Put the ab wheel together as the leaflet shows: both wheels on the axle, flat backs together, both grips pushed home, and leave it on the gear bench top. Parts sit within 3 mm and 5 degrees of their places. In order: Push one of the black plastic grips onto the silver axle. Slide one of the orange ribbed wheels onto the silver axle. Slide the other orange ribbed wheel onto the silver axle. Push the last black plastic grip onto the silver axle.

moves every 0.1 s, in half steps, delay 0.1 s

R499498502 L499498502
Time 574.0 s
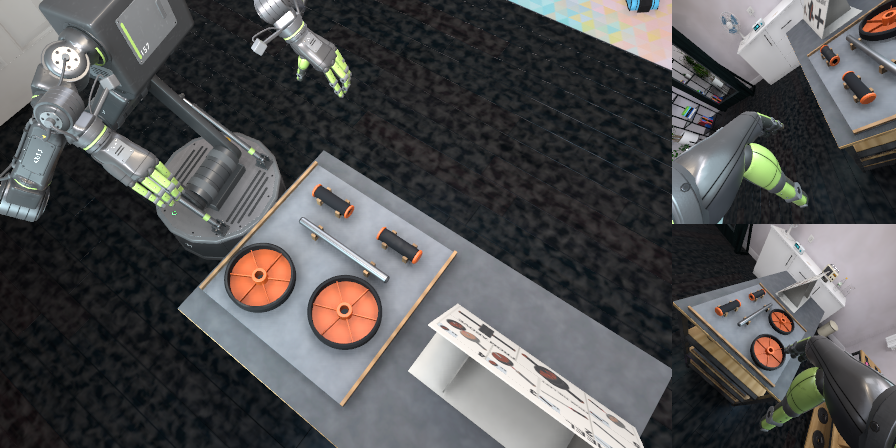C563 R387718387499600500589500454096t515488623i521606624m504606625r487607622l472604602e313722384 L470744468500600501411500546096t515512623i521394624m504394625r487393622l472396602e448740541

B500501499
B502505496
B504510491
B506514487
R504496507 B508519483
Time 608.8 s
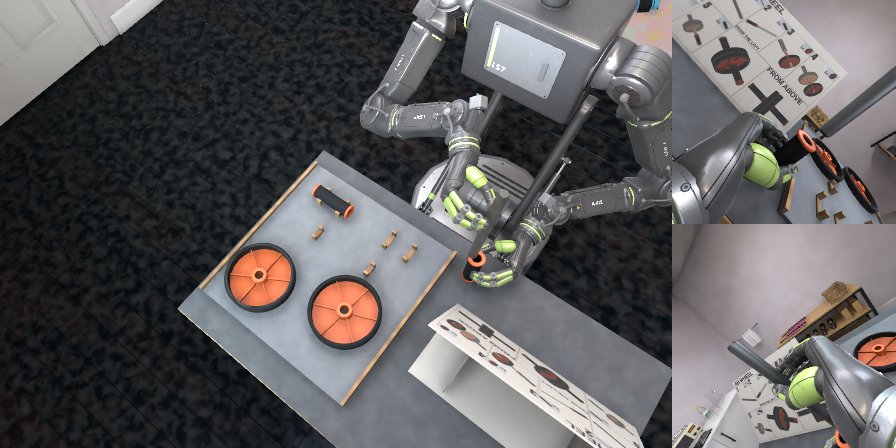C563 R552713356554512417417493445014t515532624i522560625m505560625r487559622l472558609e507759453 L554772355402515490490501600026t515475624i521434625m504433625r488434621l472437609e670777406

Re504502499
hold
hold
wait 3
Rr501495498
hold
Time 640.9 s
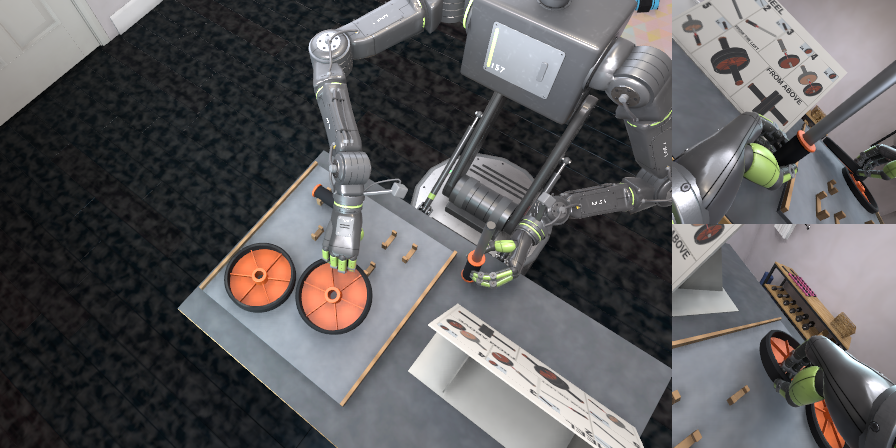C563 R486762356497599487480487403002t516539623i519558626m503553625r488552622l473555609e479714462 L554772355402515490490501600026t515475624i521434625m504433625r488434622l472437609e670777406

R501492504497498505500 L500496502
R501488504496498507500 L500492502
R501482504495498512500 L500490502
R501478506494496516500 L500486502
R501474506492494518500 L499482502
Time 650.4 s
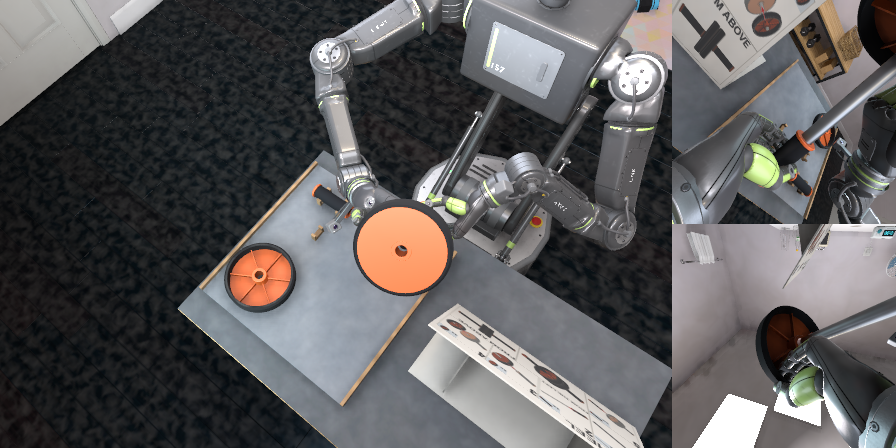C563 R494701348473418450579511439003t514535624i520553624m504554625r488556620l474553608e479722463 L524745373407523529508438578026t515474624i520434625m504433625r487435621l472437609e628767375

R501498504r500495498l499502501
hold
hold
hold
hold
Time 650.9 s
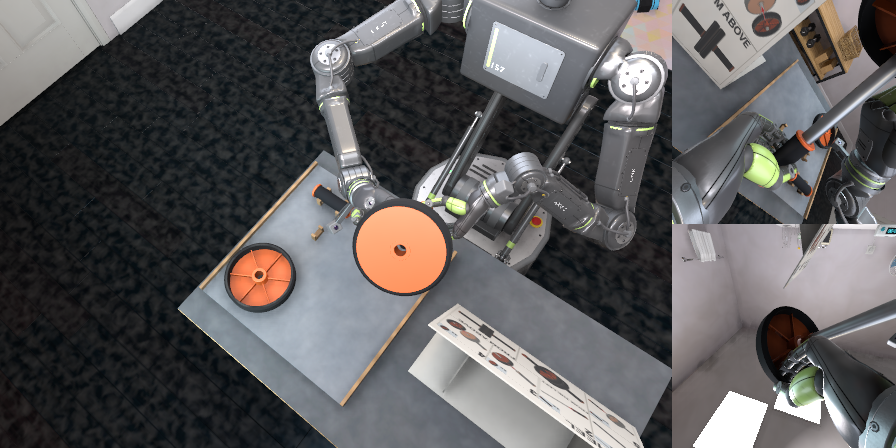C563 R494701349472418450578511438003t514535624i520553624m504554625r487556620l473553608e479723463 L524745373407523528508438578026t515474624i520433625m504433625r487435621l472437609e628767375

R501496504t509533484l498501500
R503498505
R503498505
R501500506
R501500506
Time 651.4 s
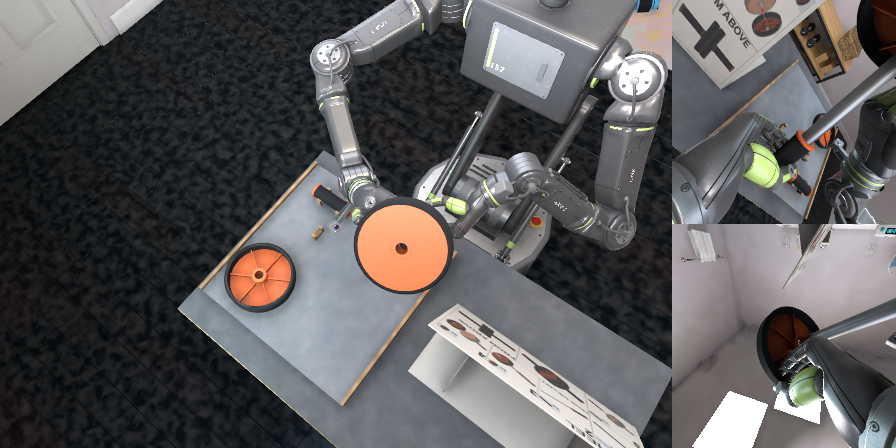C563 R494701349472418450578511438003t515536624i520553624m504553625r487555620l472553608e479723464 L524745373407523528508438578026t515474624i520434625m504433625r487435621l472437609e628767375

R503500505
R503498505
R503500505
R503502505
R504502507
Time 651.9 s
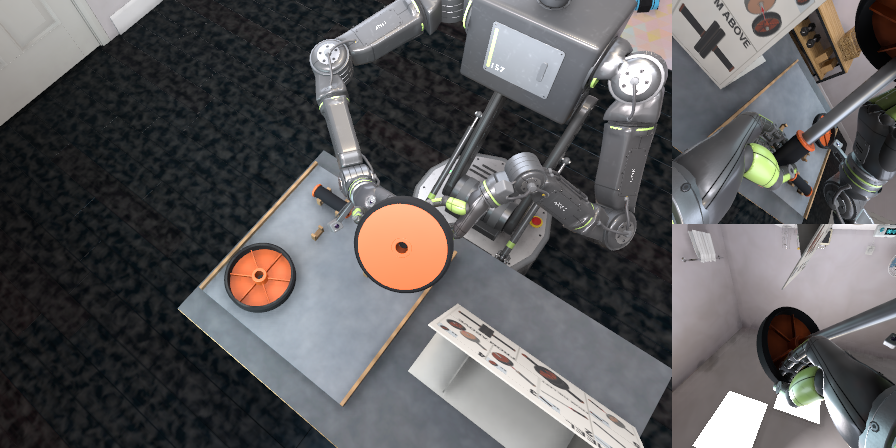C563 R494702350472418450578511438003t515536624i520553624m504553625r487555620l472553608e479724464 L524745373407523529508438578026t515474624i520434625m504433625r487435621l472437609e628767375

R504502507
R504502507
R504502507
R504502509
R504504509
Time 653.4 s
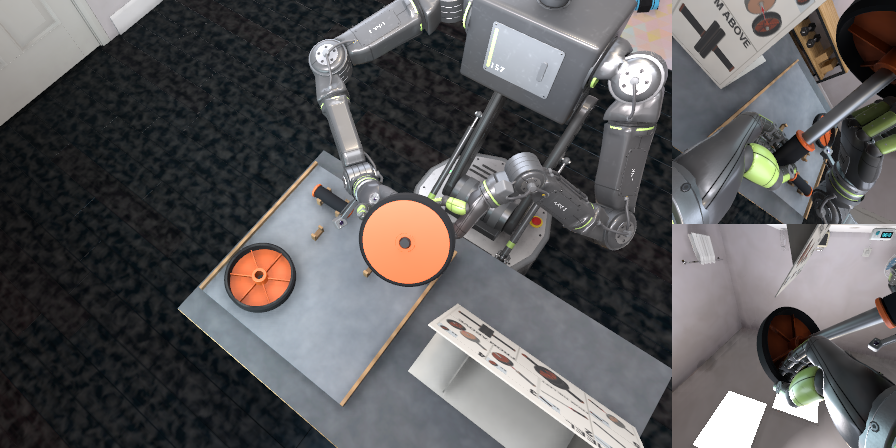C563 R496708355472418450578511439003t515536624i520554624m504554625r487556620l473553608e478727468 L524745373407523529508438578026t514474624i520433625m504433625r487434621l472437609e628767375

R503498503
R503500505
R504502509
R504504509
R504506509
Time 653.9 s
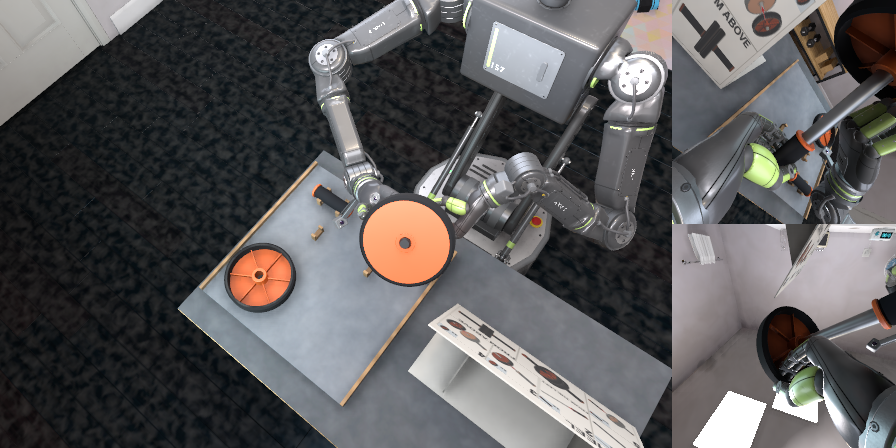C563 R496709356472418450578511438003t515536624i520554624m505554625r488556620l473553608e477728469 L524745373407523529508438578026t514474624i520433625m504433625r487434621l472437609e628767375

R504506509
R505504511
R502504510
R502504510
R504504509
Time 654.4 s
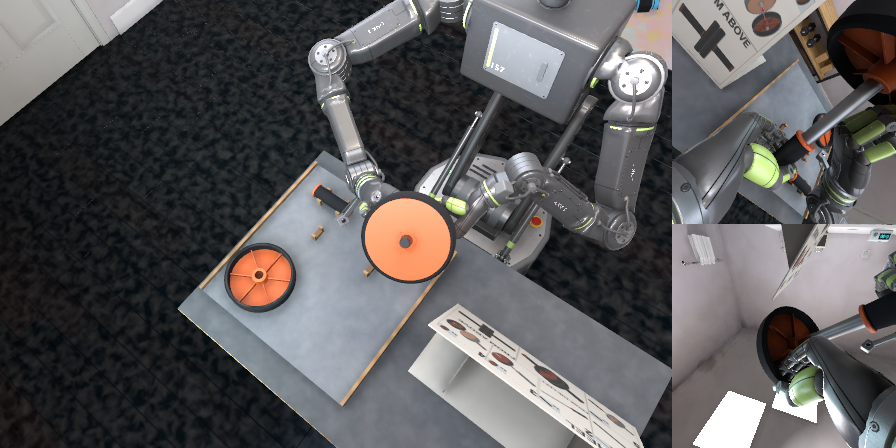C563 R497711358472418450578511438003t515536624i520554624m505554625r488556620l473553608e477729471 L524745373407523529508438578026t514474624i520433625m504433625r487434621l472437609e628767375

R506504509t508533483m500495498r500496498l500499500
R506506509
R504506509
R504506509
R504504509 Lt500468488
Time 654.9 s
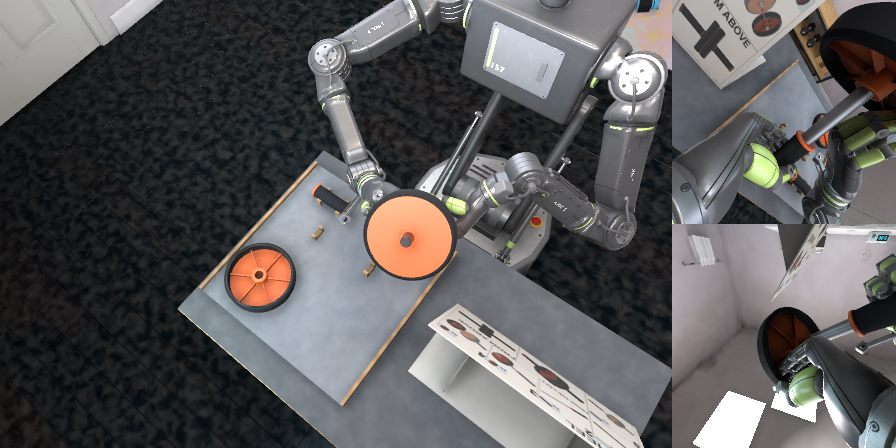C563 R498713360472418450578511438003t515536624i520554624m504553625r487555620l473552608e477730472 L524745373407523529508438578026t514474624i520433625m504433625r487434621l472437609e628767375

R504504509
R504506509
R504506507
R504506507
R504506509
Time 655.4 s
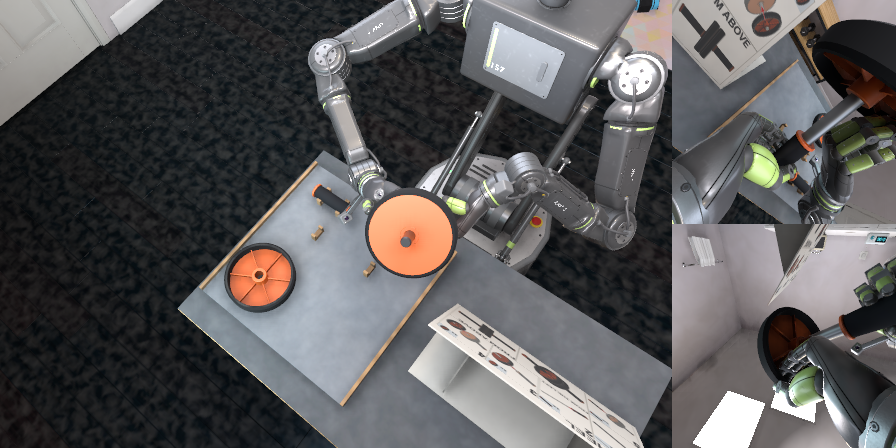C563 R499716361472418450578511438003t515536624i520554624m504553625r487555620l473552608e477732473 L524745373407523529508438578026t514474624i520433625m504433625r487434621l472437609e628767375

R504506509t507533484r500498499
R504504509
R504504509
R504506509
R506506509
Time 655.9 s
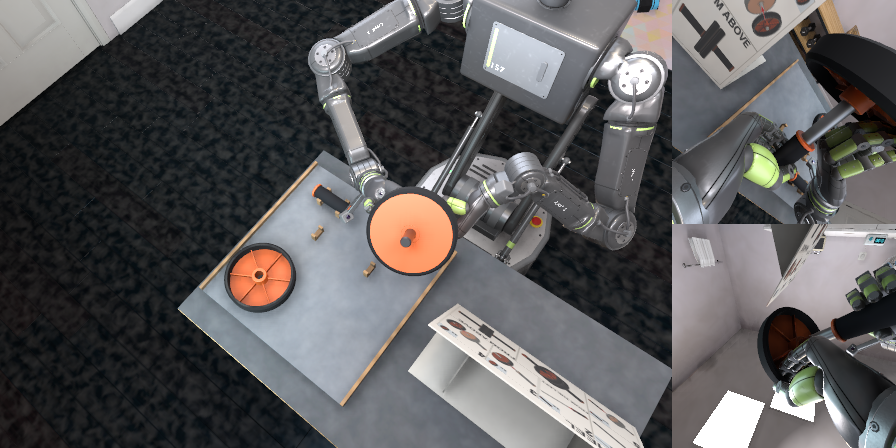C563 R499718364472418450578511438003t515536624i520554624m504553625r487556620l473552608e477733475 L524745373407523529508438578026t514474624i520433625m504433625r487434621l472437609e628767375

R506504509
R504504509
R504504509
R505504511
R505504511
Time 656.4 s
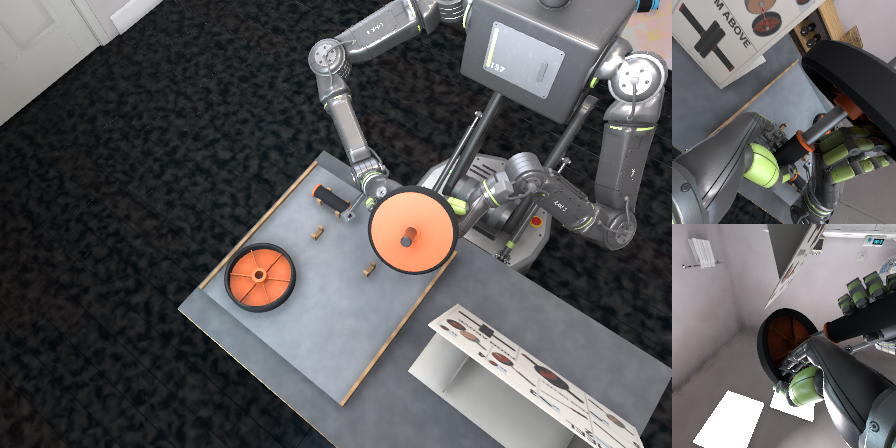C563 R500720365472418450578511438003t515536624i520554624m504553625r487556620l473552608e477734476 L524745373407523529508438578026t514474624i520434625m504433625r487434621l472437609e628767375

R506506509e500498500
R502496501e501500496 L502498501500500500500
R503494497 Lt502468488r500505499
hold
hold
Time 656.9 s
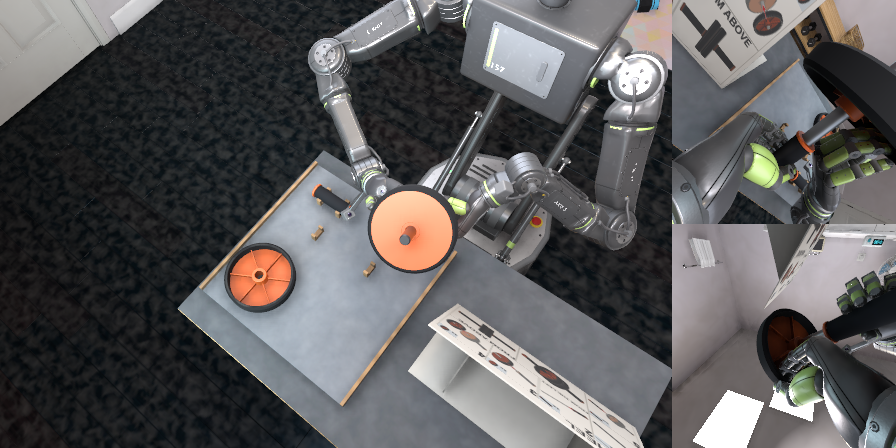C563 R500721366472418450578511438003t515536624i520554624m504554625r487556620l473552608e477734476 L525745374407524529508437577026t514474624i520434625m504433625r487433622l472437609e629767375

hold
L500496502
hold
R502496501500498500500
R502496501503496503500
R500496502503494505500
R499496502503494505500
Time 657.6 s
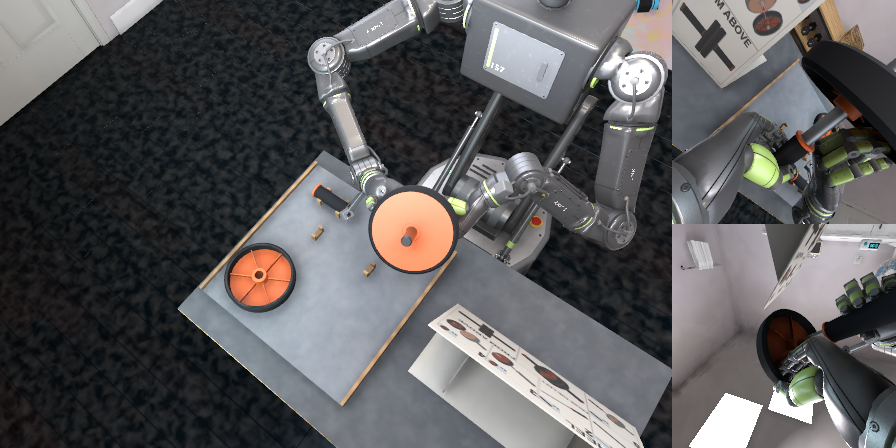C563 R500720366475418448579514441003t515536624i520554625m504554625r487556620l473552608e476732477 L524745373407524529508437578026t514474624i520434625m504433625r487434622l472437609e628767375

R498498500503494505500
R498496500503494505500
R500496502501496506500 L502496500
L501494498
L501492496
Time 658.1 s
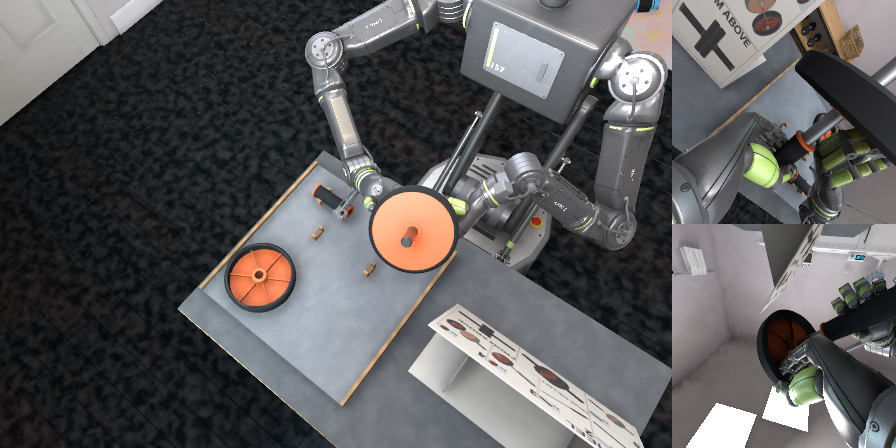C563 R500721366482418446581519444003t515536624i520554625m504554625r487556620l473552608e475729477 L524745373407524529508437577026t514474624i520434625m504433625r487434622l472437609e628767375

Rt506533484m500494497r501498500l501499500 L501490496
L500488494
R502496501 L499488494
Rr500496499 L499490494
L499490494
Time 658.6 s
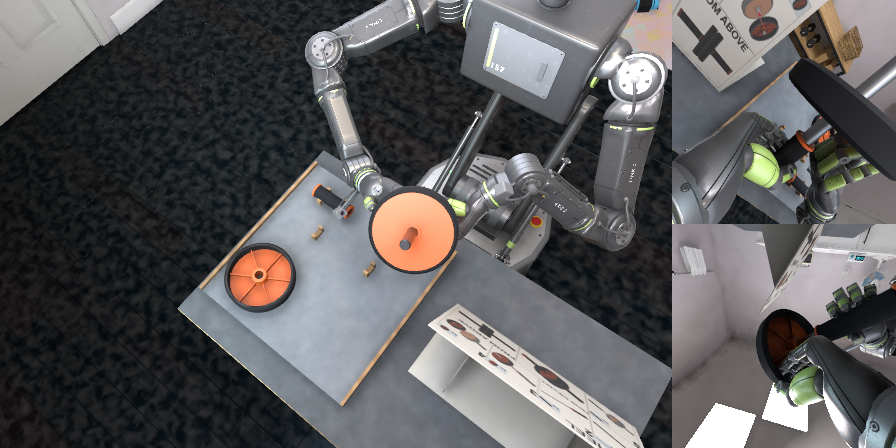C563 R500720366482418446581519444003t515537624i520554625m504554625r487557621l474551608e475730477 L524742371407524529508437577026t514474624i520434625m504433625r487434622l472437609e627766374

L500488494
L500488494
L499488496
L499488496
L499488494
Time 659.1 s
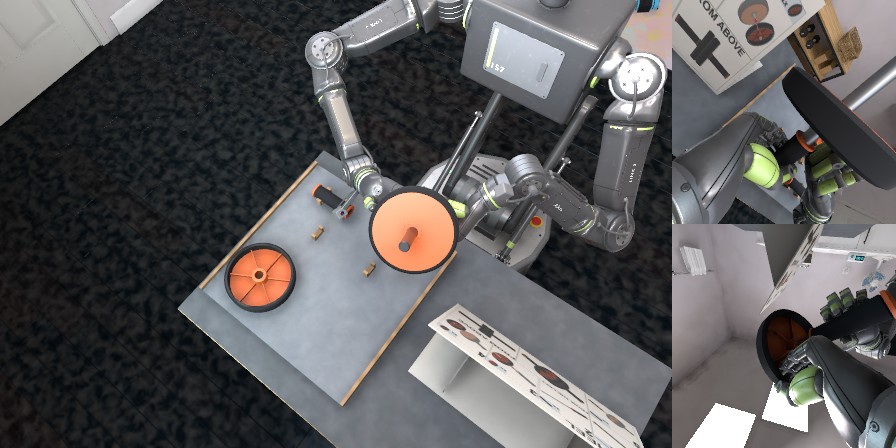C563 R500720366482418446581519444003t515537624i520554625m504554625r487556621l474551608e475730477 L523740369407524529508437578026t514474624i520434625m504433625r487434622l472437609e626764372

L499488494t502468488i500520493m501510497r501505498
L499488494
Ri500486494l499501500 L499488494
L500488494
L500490494
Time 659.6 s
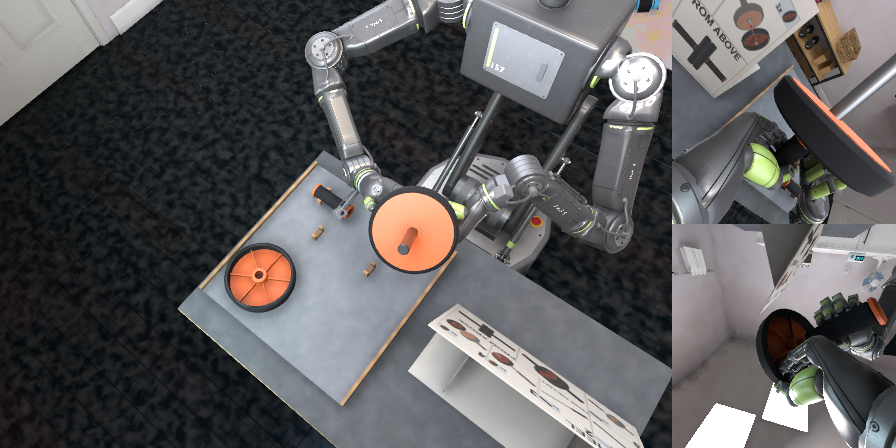C563 R500720366482418446581519444003t515536624i522554625m504554625r487556621l473552608e475729477 L522738367407524529508437577026t515474624i520434625m504433625r487434621l472437609e624763371

Rt507533483i498488495m500495497 L498490492
L496490493
L499488494
L499488496
L499488496
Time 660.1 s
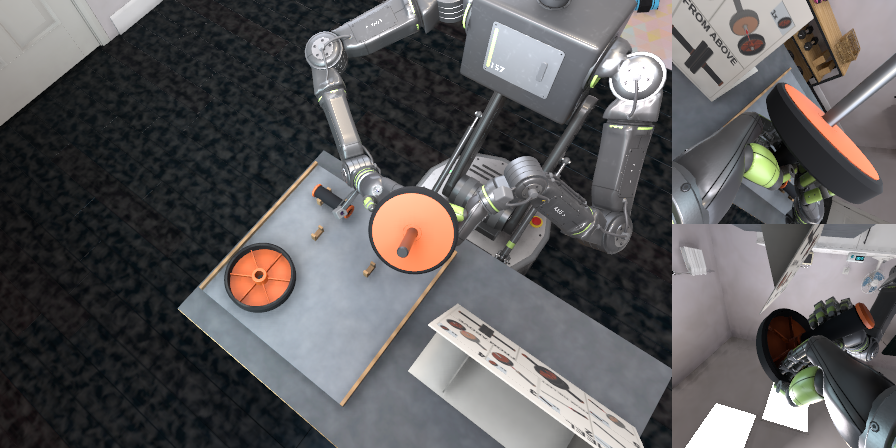C563 R500720366482418446581519444003t515537624i521555625m504554625r487557621l473552608e475729477 L521736365407523529508437577026t515474624i520434625m504433625r487434621l472437609e623761370

L499490496
Ri499486494r501495498 L501492496
L501492498
L501492498
hold
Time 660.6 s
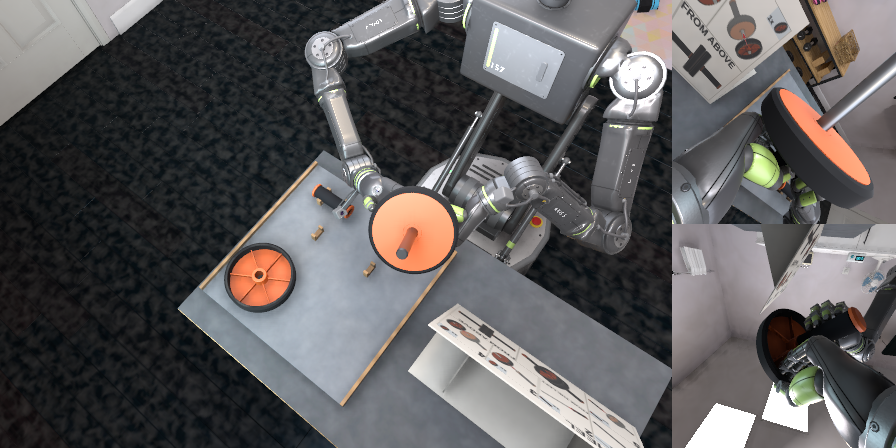C563 R500720366482418446581519444003t515537624i521555625m504554625r487556621l473552608e475729477 L521734364407524529508437578026t515474624i520434625m504433625r487434621l472437609e622760369

L500494500
L501494498
L502494500
hold
hold
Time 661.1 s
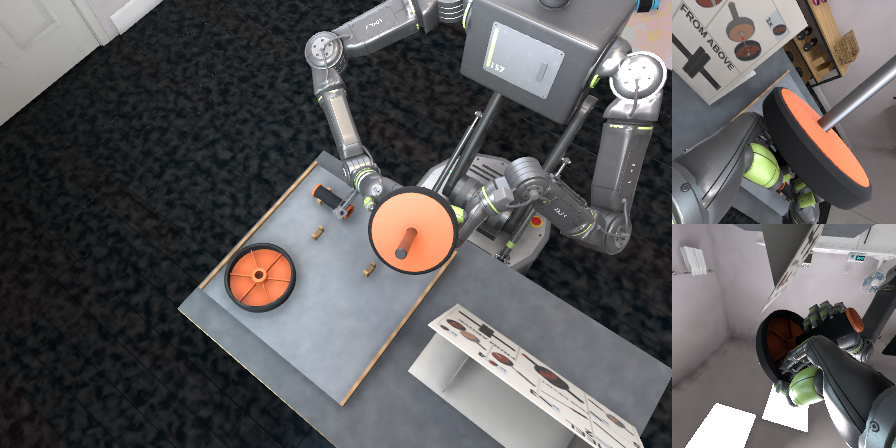C563 R500720366481418446580519444003t515537624i521555625m504554625r487556621l473552608e475729477 L521734364407524529508437578026t515474624i520434625m504433625r487434621l472437609e622760369

R503498503500500500500t504522491i499491497m500496499r500497499
Rt501505499i500498500m500499500r500499500
Rt500498500i500501500m500502500r500502500l500502500
Rt500497500i500504500m500504500r500504500l500504500
Rt501495500i500507500m500508500r500507500l499508500 Lr500503499
Rt501491500i500512500m500511500r500507500l499511501
